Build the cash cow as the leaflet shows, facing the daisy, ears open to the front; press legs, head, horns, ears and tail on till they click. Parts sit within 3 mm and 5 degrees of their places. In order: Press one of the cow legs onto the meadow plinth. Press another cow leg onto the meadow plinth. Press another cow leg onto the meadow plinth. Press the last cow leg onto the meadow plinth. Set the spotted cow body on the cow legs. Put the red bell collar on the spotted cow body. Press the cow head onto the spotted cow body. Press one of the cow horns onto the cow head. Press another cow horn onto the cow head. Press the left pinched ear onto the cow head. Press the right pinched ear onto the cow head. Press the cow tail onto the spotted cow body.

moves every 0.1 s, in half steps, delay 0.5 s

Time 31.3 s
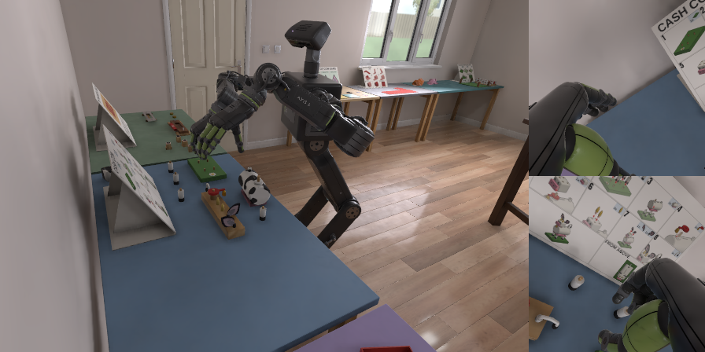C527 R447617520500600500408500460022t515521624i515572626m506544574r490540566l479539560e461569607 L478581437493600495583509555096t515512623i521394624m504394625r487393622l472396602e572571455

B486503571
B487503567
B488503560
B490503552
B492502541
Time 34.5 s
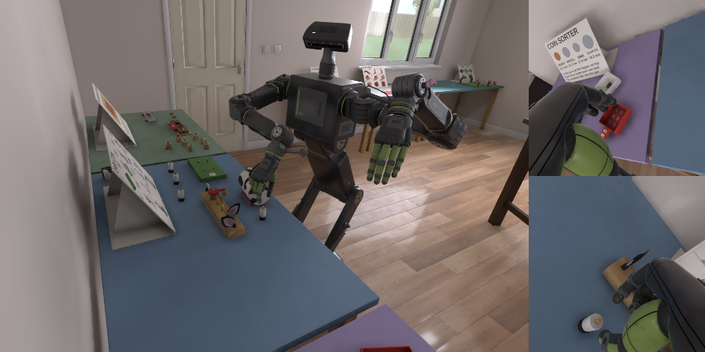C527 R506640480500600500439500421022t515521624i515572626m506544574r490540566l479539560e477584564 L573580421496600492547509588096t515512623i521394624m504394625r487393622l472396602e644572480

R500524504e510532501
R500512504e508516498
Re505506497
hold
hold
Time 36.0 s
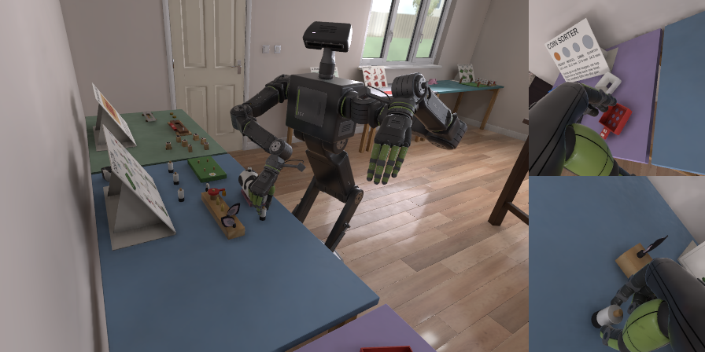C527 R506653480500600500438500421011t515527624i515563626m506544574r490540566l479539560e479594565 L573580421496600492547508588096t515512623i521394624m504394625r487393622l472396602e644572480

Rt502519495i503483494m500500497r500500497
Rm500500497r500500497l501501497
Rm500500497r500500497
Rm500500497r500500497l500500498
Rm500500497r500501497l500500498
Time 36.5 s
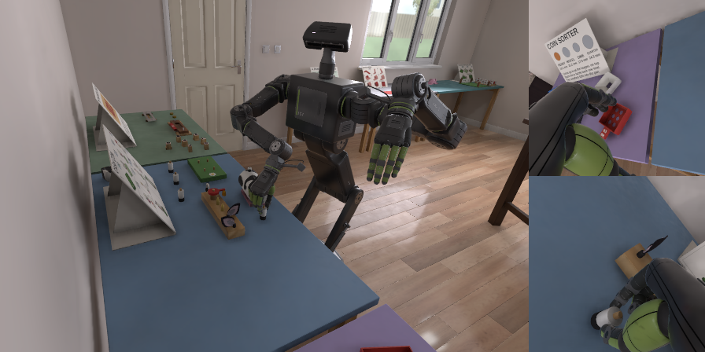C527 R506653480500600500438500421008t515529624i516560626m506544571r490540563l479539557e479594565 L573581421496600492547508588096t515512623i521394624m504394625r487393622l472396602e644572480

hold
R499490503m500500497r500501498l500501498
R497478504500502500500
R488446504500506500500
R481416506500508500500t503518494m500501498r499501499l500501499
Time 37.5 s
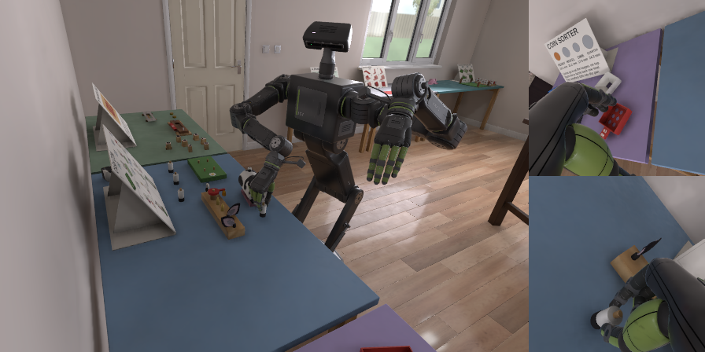C527 R504645480500600500436500423008t515529624i516560626m506544564r490541557l479541552e477589565 L573581421496600493547508588096t515512623i521394624m504394625r487393622l472396602e644572480

R430460560502510499500
R426478569502510499500
R427488576500510500500
R430496576500510500500
R428498577500510500500
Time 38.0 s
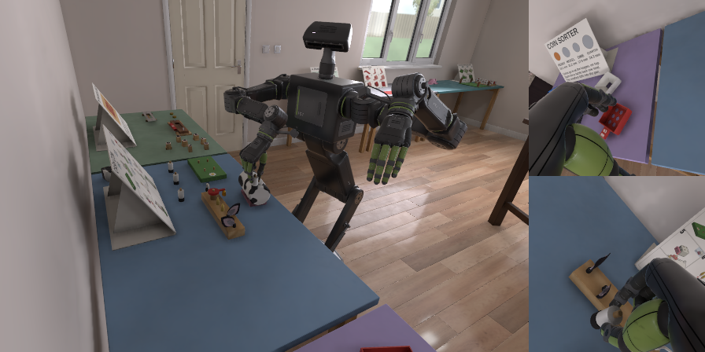C527 R493620486500600499429499429009t516529624i516561626m506545563r490542556l478542551e468573571 L573580421496600493547508588096t515512623i521394624m504394625r487393622l472396602e645571480

R430500576500508500500
R431502578502508499500
R435502581502508499500e476510581
R437500582500510500500
R439498585500510500500e486512583
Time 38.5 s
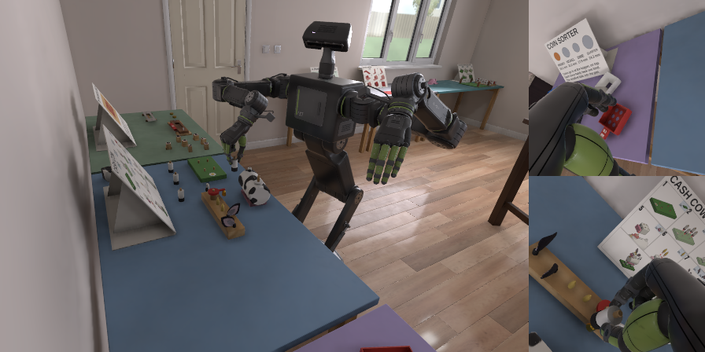C527 R473616505500600499423500437009t516529624i516561626m506545563r490542556l478542551e454572592 L573580421496600492547508588096t515512623i521394624m504394625r487393622l472396602e645571480

R440496587501508502500e490512587 Le499500498
R443496588501508502500
R447498588502510499500 L502498504
R450496588500510500500
R451502590500508500500
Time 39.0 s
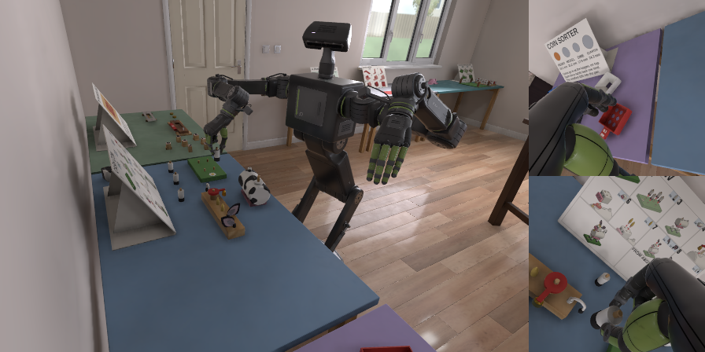C527 R453616529500600499417500444009t516529624i516561626m506545563r490542556l478542551e447574616 L573580421496600493547508588096t515512623i521394624m504394625r487393622l472396602e645571480

R452506592502508499500
R455512593502510499500
R461526587500510500500
R466544580500510500500
R479568566500508500500
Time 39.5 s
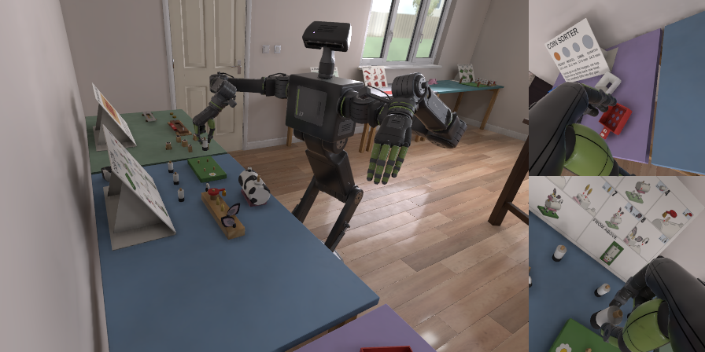C527 R440616551500600499413499451009t516529624i516561626m506545563r490542556l478542551e448575642 L573580421496600493547508588096t515512623i521394624m504394625r487393622l472396602e645571480

R489584551500508500500
R497582533500508500500
R502568521500506500500
R502538512
R501510506
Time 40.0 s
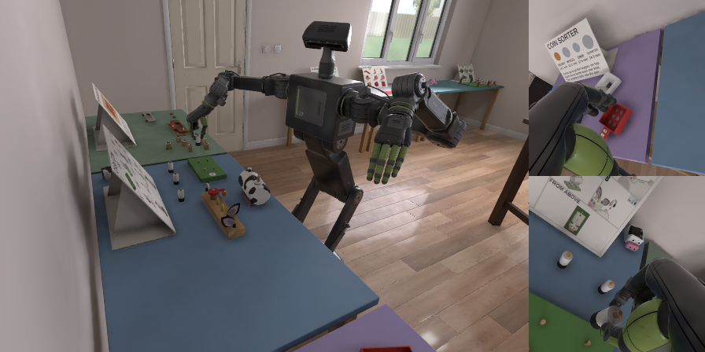C527 R429625574500600500409500459009t516529624i516561626m506545563r490542556l478542551e455577663 L573580421496600492547509588096t515512623i521394624m504394625r487393622l472396602e645571480

hold
hold
hold
hold
R500498500
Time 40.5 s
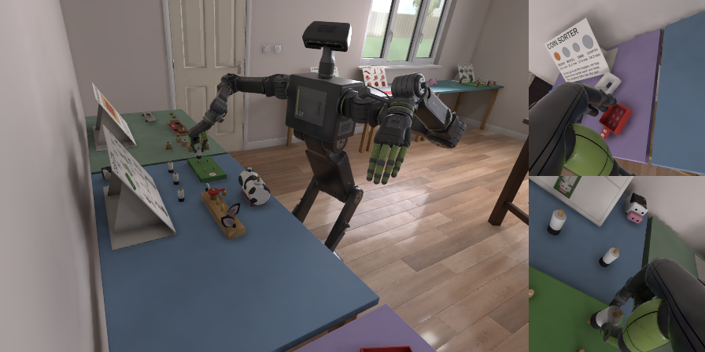C527 R428642581500600500407500463009t516529624i516561626m506545563r490542556l478542551e457580666 L573580421496600493547508588096t515512623i521394624m504394625r487393622l472396602e645571480

R500498500
hold
hold
R503502496t503518495r500501500
R502508492501500502500
R501510493
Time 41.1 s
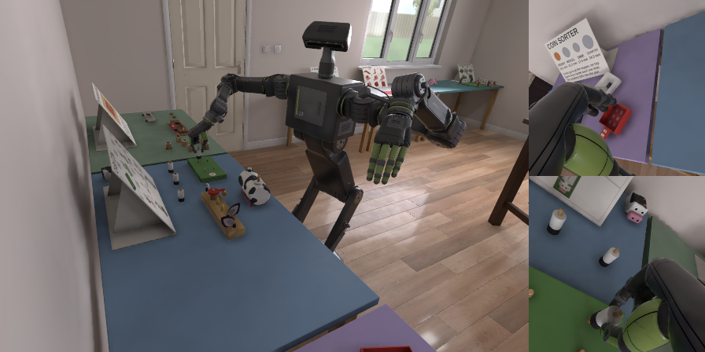C527 R428642580500600500407500463009t516529624i516561626m506545563r490542556l478542551e457580666 L573580421496600492547508588096t515512623i521394624m504394625r487393622l472396602e645571480

R501508497
R501506502
R502506504
R501504502
hold
hold
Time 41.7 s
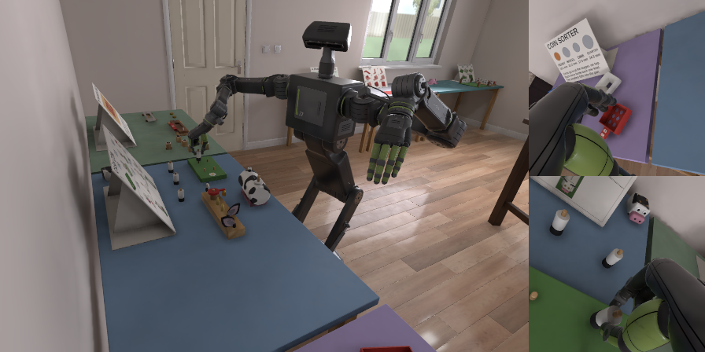C527 R428644579500600501407500463009t516529624i516561626m506545563r490543556l478542551e456581664 L573580421496600492547508588096t515512623i521394624m504394625r487393622l472396602e645571480

hold
R502498504
R502492504
R501492506
R500496509497500499500
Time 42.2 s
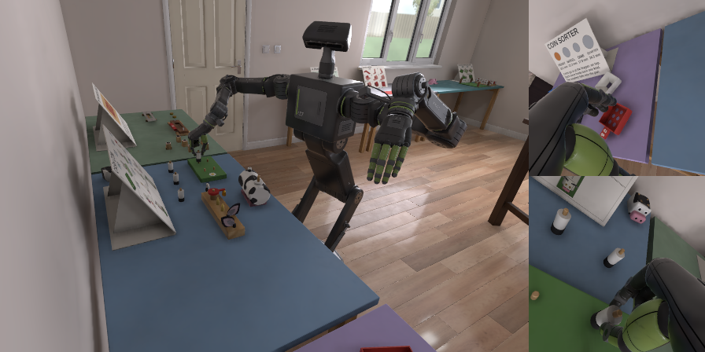C527 R428645578499600501407500463009t516529624i516561626m506545563r490543556l478542551e456582664 L574580421496600492547508588096t515512623i521394624m504394625r487393622l472396602e645571480

hold
R502500504
R501504502
R498508501
hold
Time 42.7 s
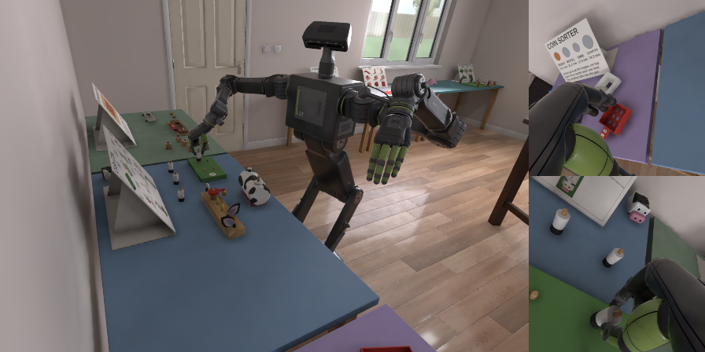C527 R428644579500600500407500463009t516529624i516561626m506545563r490543556l478542551e456581665 L573580421496600493547508588096t515512623i521394624m504394625r487393622l472396602e645571480

hold
R502498504
hold
hold
hold
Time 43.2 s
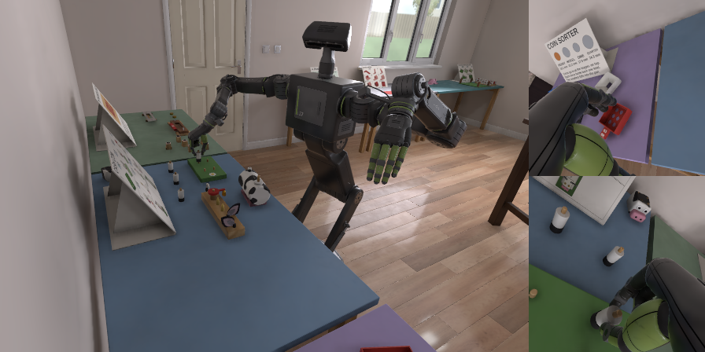C527 R428645579500600500407500463009t516529624i516561626m506545563r490543556l478542551e456582665 L573580421496600492547508588096t515512623i521394624m504394625r487393622l472396602e645571480

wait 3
R503504501502500499500
R503508501
R501510502
R501510502
R501510502
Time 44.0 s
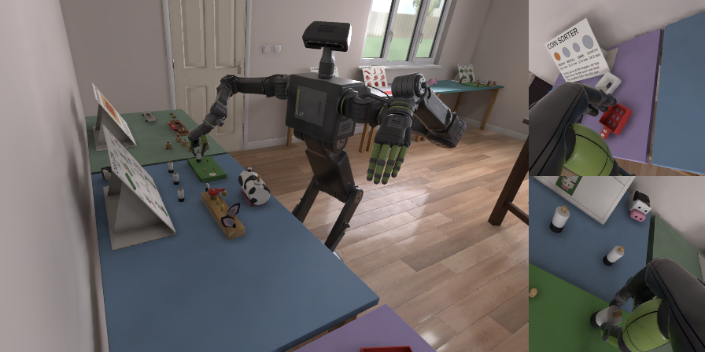C527 R428645580500600500407500463009t516529624i516561626m506545563r490543556l478542551e457581665 L573580421496600492547508588096t515512623i521394624m504394625r487393622l472396602e645571480

R501508502
hold
R503506501t501517494
hold
hold
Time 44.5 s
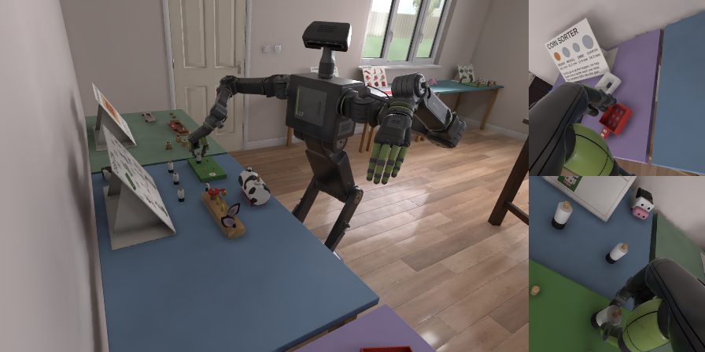C527 R428648579500600500407500463009t516529624i516561626m506545563r490543556l478542551e456582664 L573580421496600492547508588096t515512623i521394624m504394625r487393622l472396602e645571480

R501504502t501513497i502486496
R501502502t501504499i501495499
Rt500499500i500501500
Rt500497500i500503500
Rt500495500i499505499
Rt500490500i499512499m500499505r500498503l500499501
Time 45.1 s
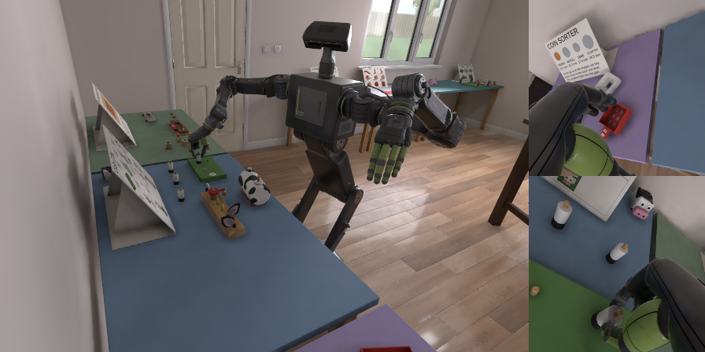C527 R428648579500600500407500463009t516529624i516561626m506545563r490543556l478542551e456583664 L574580421496600492547509588096t515512623i521394624m504394625r487393622l472396602e645571480

R502496504500500500500t500494500i500510499m500499504r500499503l501498505
Rt500498500i500505500m500499507r500498506l500499504
R501496502m500499507l500499503
R501484502m500500506l500500502
R501470502m500500504r500500502
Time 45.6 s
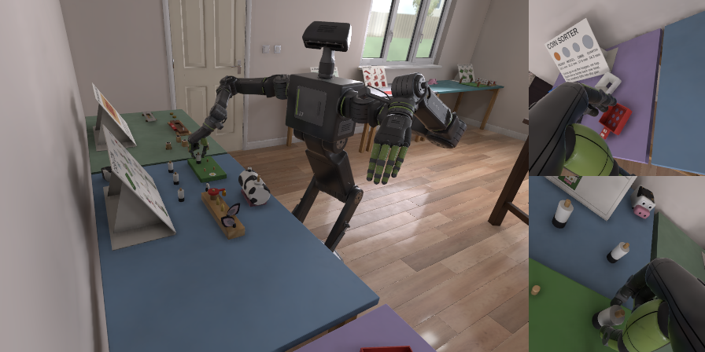C527 R428649579501600501407501463018t515523624i515567625m506545564r490543557l478541551e456583664 L573580421496600493547508588096t515512623i521394624m504394625r487393622l472396602e645571480

R501460502r500500502l500500502
R499454498r500500502
R489452472r500500502l500500502e485486476
R477452440
R470468419l501500501
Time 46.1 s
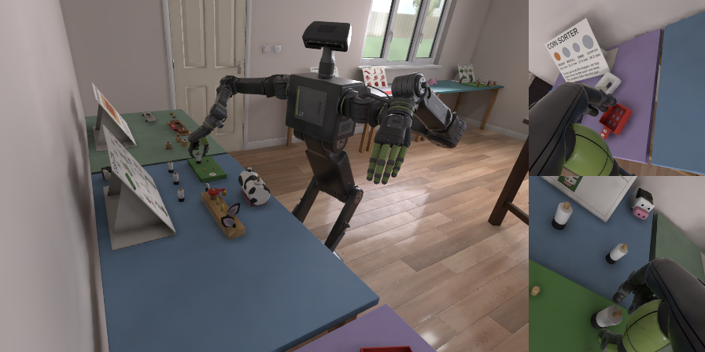C527 R428644579501600501407501463022t515521624i515573625m506543574r490541563l478540557e456582664 L573580421496600492547508588096t515512623i521394624m504394625r487393622l472396602e645571480

R468486411
R467496409
R468498411l500499501
R467500413
R467504418
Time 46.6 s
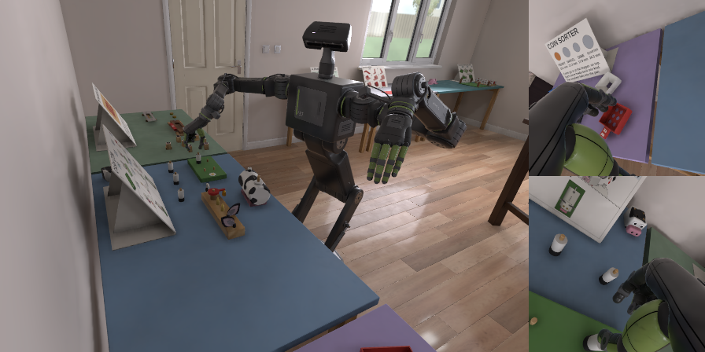C527 R423634565501600501407501463022t515521624i515573625m506543574r490541565l478540559e451580654 L573580421496600492547509588096t515512623i521394624m504394625r487393622l472396602e644572480

R476520435
R487534459496500502500
R493526483
hold
hold
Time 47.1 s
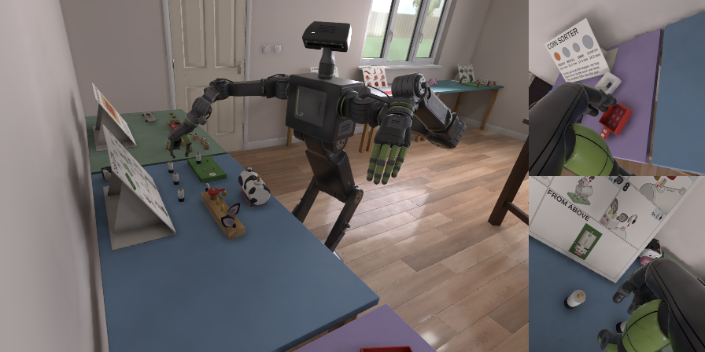C527 R414634543501600501407502463022t515521624i515573625m506543574r490541566l478539560e446582628 L573580421496600492547509588096t515512623i521394624m504394625r487393622l472396602e645572480

hold
R500522504501498502500
R502544504
R503550505
R503546505498500501500
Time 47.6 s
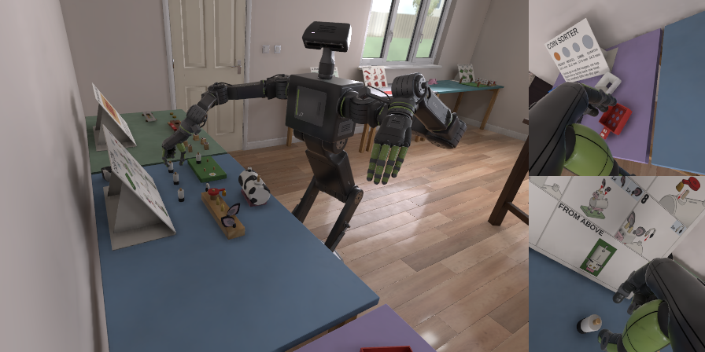C527 R412639537501600500407501463022t515521624i515573625m506543574r490541566l478539560e447585623 L573580421496600492547509588096t515512623i521394624m504394625r487393622l472396602e645572480

R502538504
R501526502
R501512502
hold
hold
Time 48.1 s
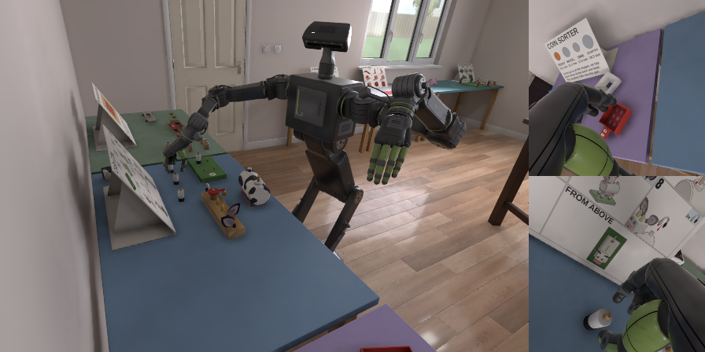C527 R413650537500600500407500462022t515521624i515573625m506543574r490541566l478539560e448589622 L573581421496600493547508588096t515512623i521394624m504394625r487393622l472396602e645572480

hold
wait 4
Rt500504500i500495500
hold
Rt500504500i500495500
Rt500503500i500495500
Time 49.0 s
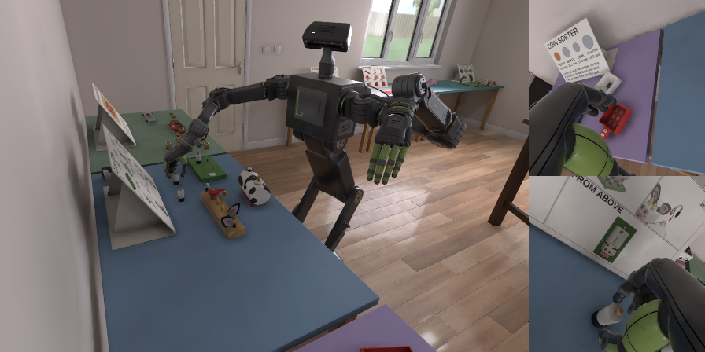C527 R413653537500600500407500462022t515521624i515573625m506543574r490541566l478539560e448591622 L574580421496600492547508588096t515512623i521394624m504394625r487393622l472396602e645572480

Rt500503500i500495500
Rt499503500i500495500
Rt499503500i500494500
Rt499504500i500494500
Rt500502500i500496499
R500498504t501509498i501491497m500500498r500500499l501501498
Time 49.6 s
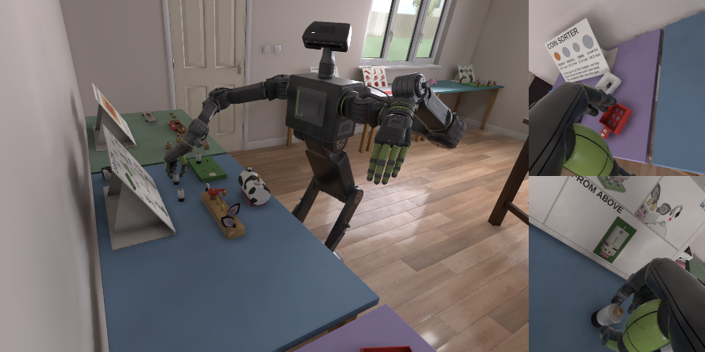C527 R413653537500600500407500462013t516526624i515565626m506543574r490541566l478539560e448591622 L573580421496600492547508588096t515512623i521394624m504394625r487393622l472396602e645572480

Rt502515495i503485494m500500497r500500497
Rt502517495i503484494m500500497l501500497
Rt502518495i503482494m500500497r500500497l501500497
R501494502m500500497r500500497
R500486500t502518495m500500497r500500497l500500498
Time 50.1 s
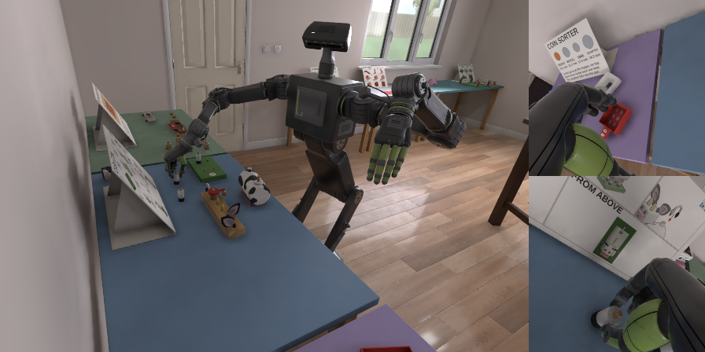C527 R413653537500600500407500462009t515528625i515561626m506543574r490541565l479539559e448591622 L574580421496600493547508588096t515512623i521394624m504394625r487393622l472396602e645572480

R514476513m500500497r500500497l500500498
R543468538t502515496i503485495m500500497l500500498
R563462557t501510498i501490497m500500497r500501497l500501498
R567460561t501509498i501491497m500500497l500501498
R566464562t501511497i501489496m500500497
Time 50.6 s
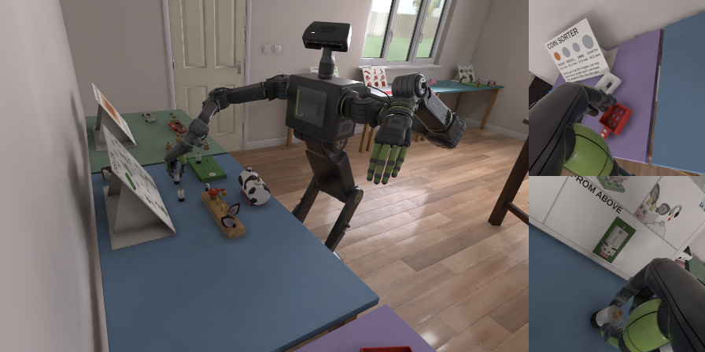C527 R413652537500600500407500462008t515529624i516560626m507544569r490541561l479539555e448590622 L573580421496600493547508588096t515512623i521394624m504394625r487393622l472396602e645572480

R565468561502502499500t502514496i502488496m500501498r499501499l500501499
R559480555t502515495i502486495r499501499l500501499
R550502546t502517495i503484494m500501499
R536512533t502518495i503482494r500501499l500501499
Rt501515496i502485495
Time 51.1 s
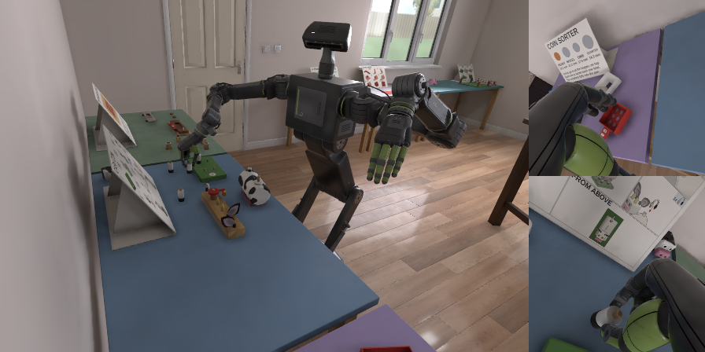C527 R430642552499600500407499463009t515529624i515561626m507544564r490541557l479540552e448586637 L574580421496600492547509588096t515512623i521394624m504394625r487393622l472396602e645572480

R503502505t501510498i501490497
Rt501508498i501492497
hold
Ri501492498m500500501l500500501
Rr500500501
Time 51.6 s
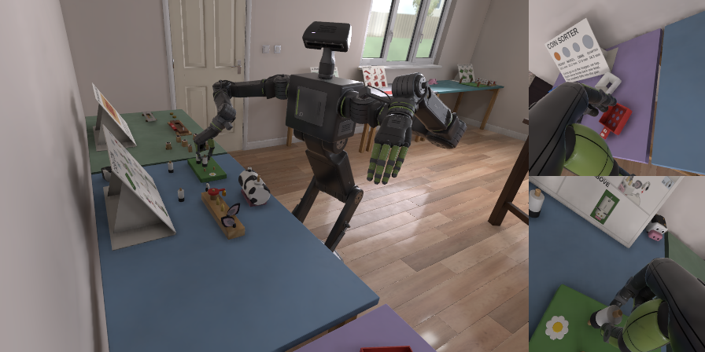C527 R439642560499600500407499463009t515529624i515561626m507545563r490543556l478542551e449586645 L574580421496600492547508588096t515512623i521394624m504394625r487393622l472396602e645572480

R497502499500500496500
R495508496502500492500
R496508497
R498508501
R499508503
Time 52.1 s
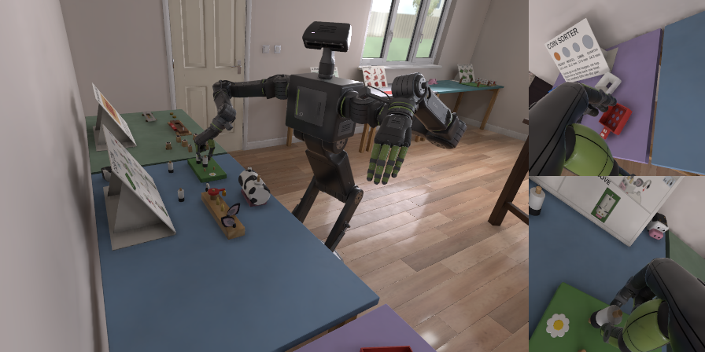C527 R439642560500600500407500463009t515529624i515562626m507545563r490543556l478542551e449586645 L573580421496600492547508588096t515512623i521394624m504394625r487393622l472396602e645572480

R501506502
R501504502
hold
hold
hold
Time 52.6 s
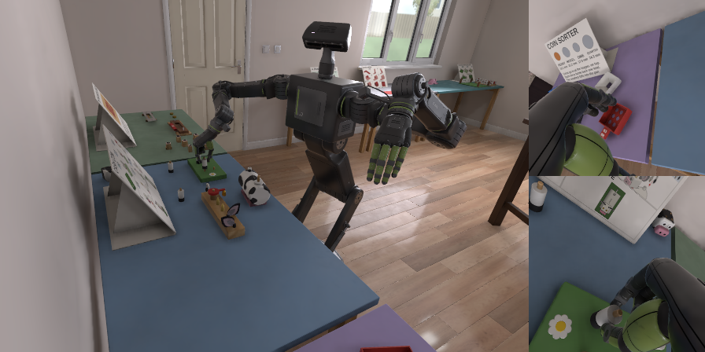C527 R439645559503600502407504463009t515529624i515562626m507545563r490543557l478542552e449586644 L573580421496600493547508588096t515512623i521394624m504394625r487393622l472396602e645572480

R502502504498500501500
R503506505496500502500
R500508504
R499508503
R501508502
R501508502
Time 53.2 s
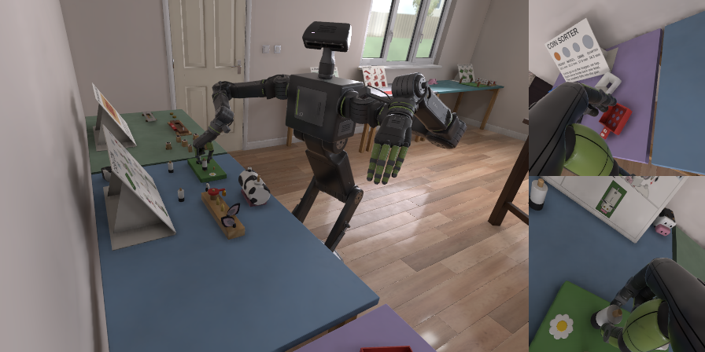C527 R439645559503600501407503463009t515529624i515562626m507545563r490543557l478542552e449587644 L573580421496600492547508588096t515512623i521394624m504394625r487393622l472396602e645572480

hold
Rt501510498i502489497
Rt501511497i502487496r500500499
Rt501513497i502485495m500500499l501500499
Rt501511497i502488496
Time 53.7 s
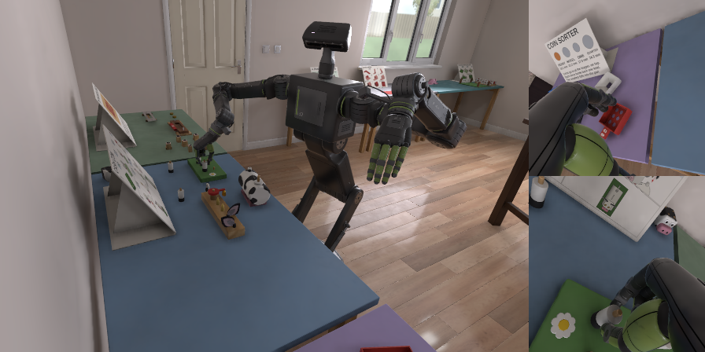C527 R439648559502600500407502463009t515529624i515562626m507545563r490543557l478542552e449588644 L573580421496600492547508588096t515512623i521394624m504394625r487393622l472396602e645572480

R503500501t501504499i501496499m499500500l500500501
Rt500499500i500502500m500500501r500500501l499500501
Rt500497500i500503500
Rt500495500i499505500
Rt500490500i499512499m500499505r500499502l501498502
Rt500495500i500509499m500500504r500497504l501499503
R500496504i500505500m500499506r500498506l501498505
Rm499500506l500500503
Ri500499500r500500504l500500502
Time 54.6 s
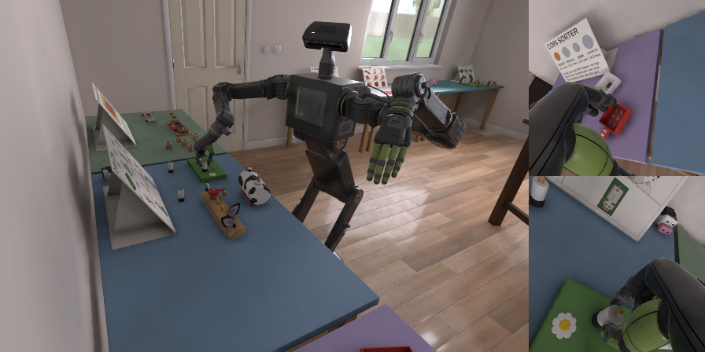C527 R439648559502600500407502463014t515526624i515565626m507545564r490543557l477542552e449588644 L573580421496600493547508588096t515512623i521394624m504394625r487393622l472396602e645572480

Rl501500502
R501492502m500500502r500500502
R501478502r500500502l501499502
R499464503
R499458503
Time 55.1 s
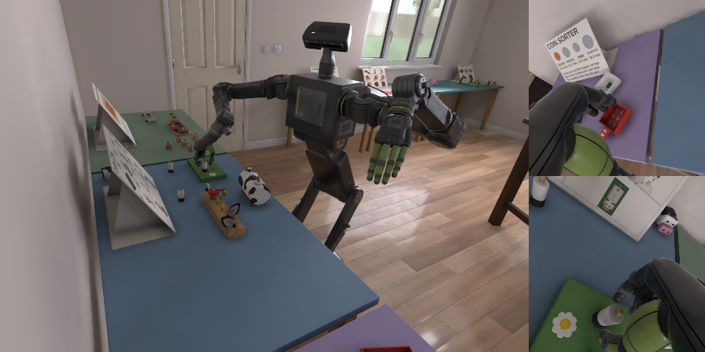C527 R439648559502600500407502463023t515521624i515573626m506544572r490540563l478540557e450588644 L574580421496600492547508588096t515512623i521394624m504394625r487393622l472396602e645572480

R495464482500504500500e493484474
R485480447500516500500e487494430
R480494420501522502500
R481498410501524502500
R483492409499526503500
